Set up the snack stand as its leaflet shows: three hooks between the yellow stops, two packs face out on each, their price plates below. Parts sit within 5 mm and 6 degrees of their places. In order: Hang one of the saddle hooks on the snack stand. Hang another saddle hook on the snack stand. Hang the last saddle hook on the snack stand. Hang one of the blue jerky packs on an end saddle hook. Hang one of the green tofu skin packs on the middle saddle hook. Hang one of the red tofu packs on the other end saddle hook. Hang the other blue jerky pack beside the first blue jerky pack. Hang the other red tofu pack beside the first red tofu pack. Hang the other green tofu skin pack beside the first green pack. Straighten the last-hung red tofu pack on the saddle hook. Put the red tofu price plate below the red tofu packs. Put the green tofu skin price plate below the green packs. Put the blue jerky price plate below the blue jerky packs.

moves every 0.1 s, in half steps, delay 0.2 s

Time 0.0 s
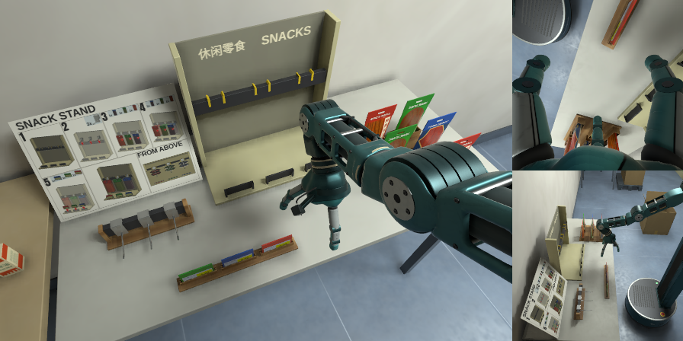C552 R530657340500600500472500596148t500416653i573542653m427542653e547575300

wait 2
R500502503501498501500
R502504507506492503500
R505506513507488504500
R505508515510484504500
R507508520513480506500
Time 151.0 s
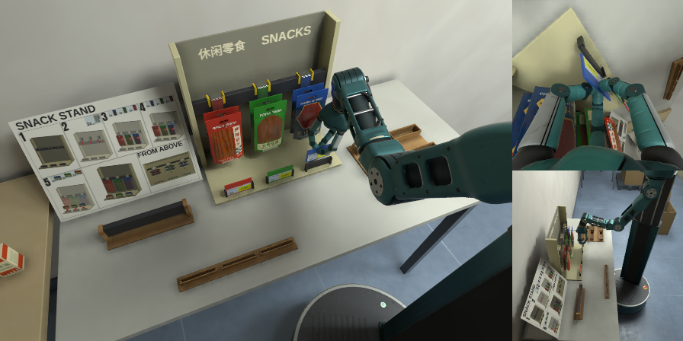C552 R539669401467593486441468426000t500494648i509505650m495503648e560613332

R504502496
R501508499
R500512500
R500512500
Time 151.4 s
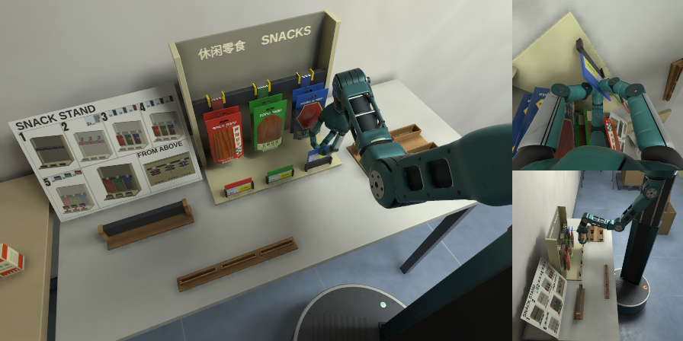C552 R539670401467594487441469425000t500494648i509505650m495503648e560614331

R500512500
R500512500
R500510500
R500510500
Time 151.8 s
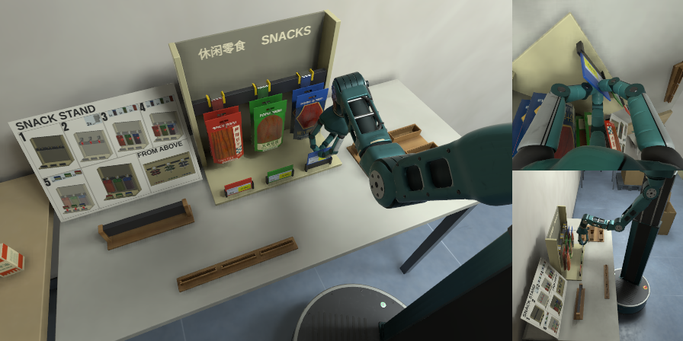C552 R539672401467594486441469425000t500494648i509505650m495503648e560614331

R500512500
R500512500
R500510500
R500510500
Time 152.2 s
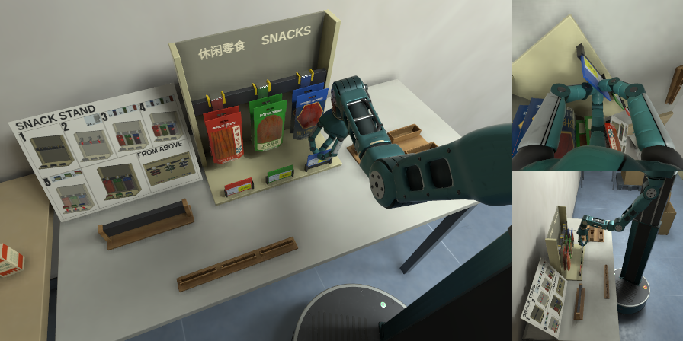C552 R539675401467594486441469425000t500494648i509505650m495503648e560614331

R500512500
R500512500
R500510500
R500510500
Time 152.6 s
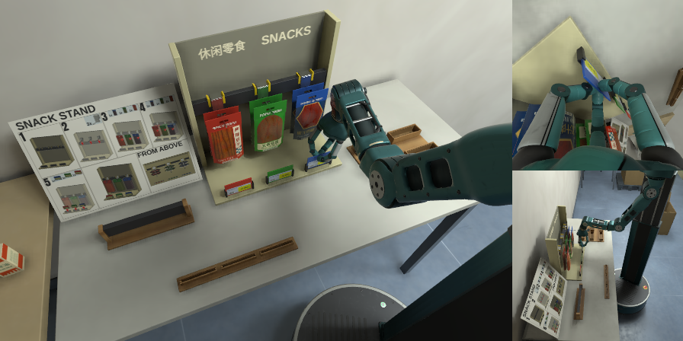C552 R539677401467594486441469425000t500494648i509505650m495503648e560614331

hold
R500502500
hold
hold
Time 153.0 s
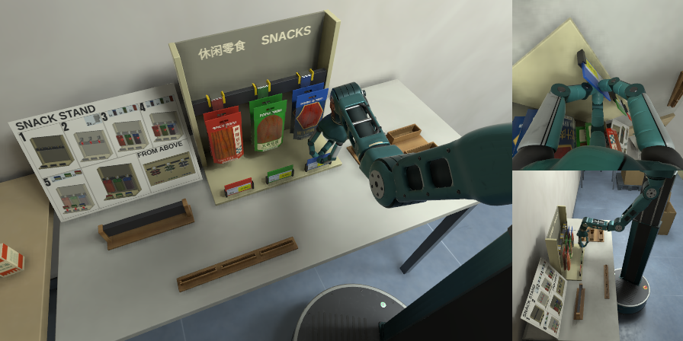C552 R539679401467594487441469425000t500494648i509505650m495503648e560614331

R500498500t500518488i472484477m524486480
Rt500507495i484491489m512493491
Rt500494502i500500499m496502501
Rt500489504i506503502m490506504
Ri506504502
R500498500t500493503i506503503m491505504
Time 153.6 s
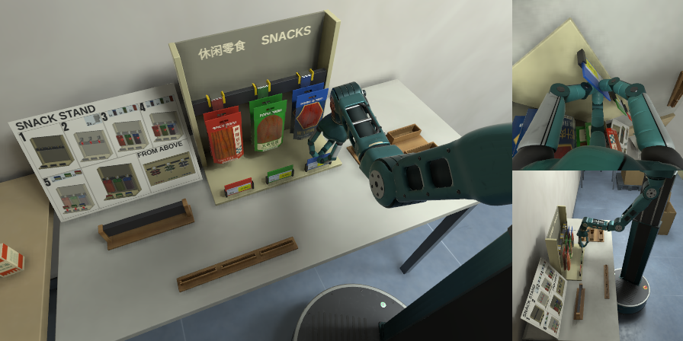C552 R539678401467594486441469425003t500491649i510506650m493504649e560614331

R500490500t500498501i503502502m497502502
R500480500i501500500m499500500
R500474500
R501468496t500498499i501501499m499501499
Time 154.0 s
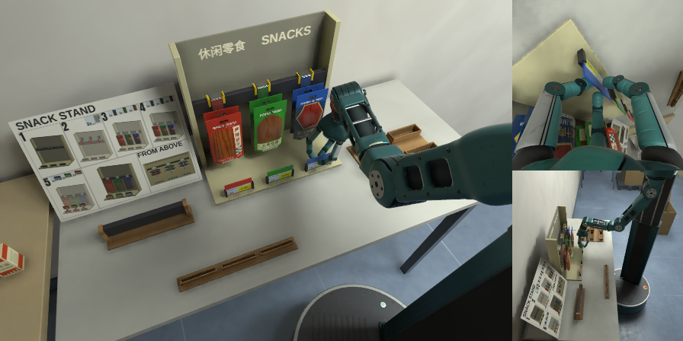C552 R539677401467594487441469425020t500482653i516509653m484509653e560614331

R506460481t500492500i506504500m494504500
R514452464t500487500i511506500m489506500
R524450444499500499500t500484500i514508500m486508500
R528454428t500483500i516509500m484509500
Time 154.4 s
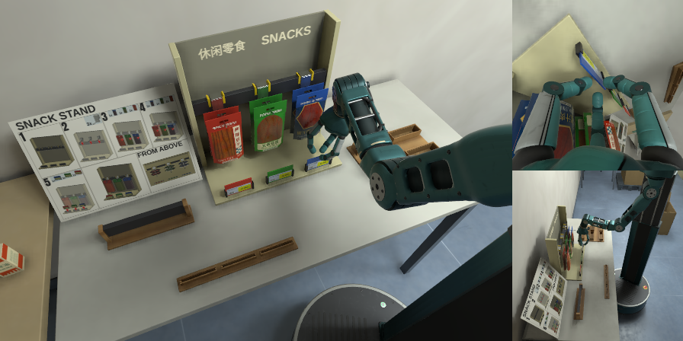C552 R540669398467594487441469425027t500478653i519511652m481511652e561616327

R529458421t500484500i515509500m484509500
R529462424t500489500
R526468439
R518476460
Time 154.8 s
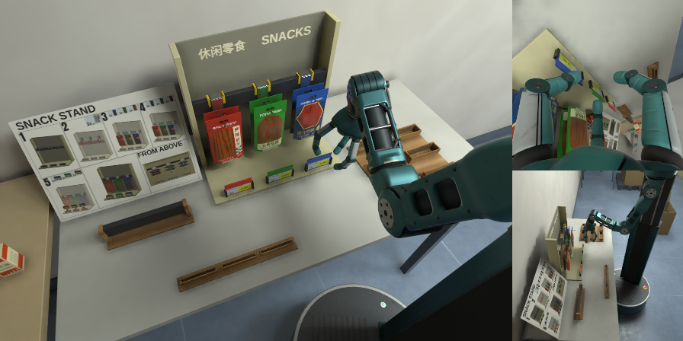C552 R546659383468594487441470425068t500457653i536521652m464521652e564621314

R509488481
R503498494
hold
hold
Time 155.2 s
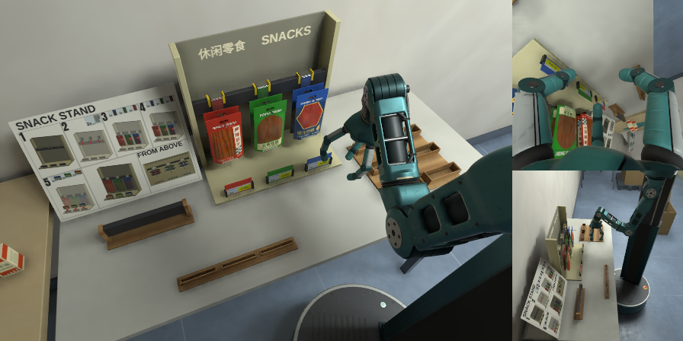C552 R549655375468594487441469425075t500454653i539523652m460523652e565622310

hold
hold
hold
hold
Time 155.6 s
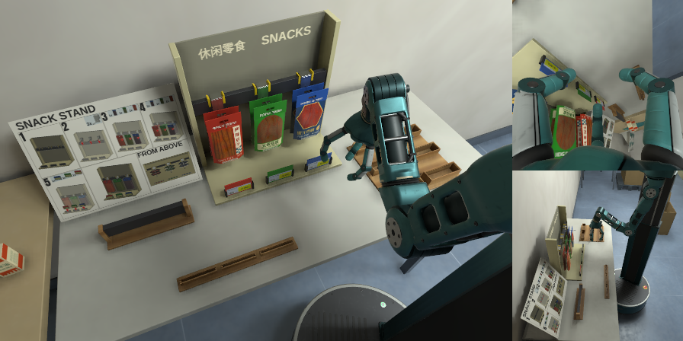C552 R549655375468594486441469426075t500454653i539523652m460523652e565622310

hold
hold
hold
hold
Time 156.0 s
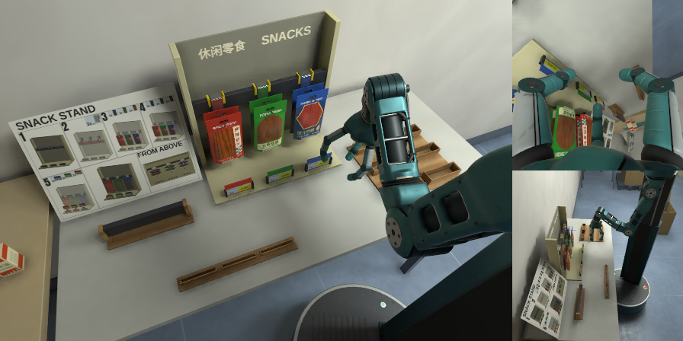C552 R549655375468594486441469426075t500454653i539523652m460523652e565622310

hold
hold
hold
hold
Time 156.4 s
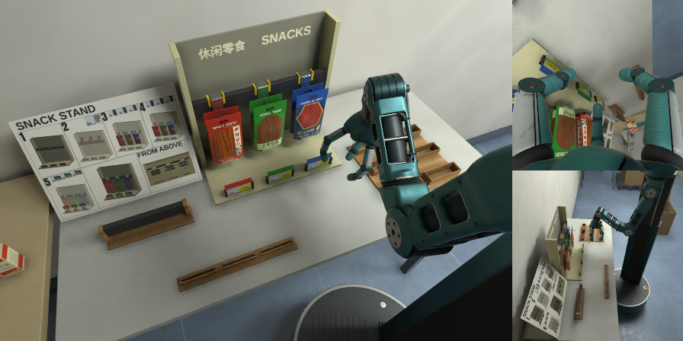C552 R549655375468594486441469426075t500454653i539523652m460523652e565622310

done
